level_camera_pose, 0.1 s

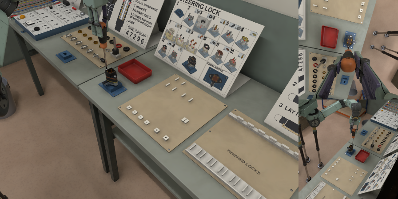R -172 431 841, 0 100 0, -59 0 -81, 31. Base. Camera 682, 0 68 73, 100 0 0
R457608460500600500441500419031 B500500500

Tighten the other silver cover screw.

R457608460500600500409500458022
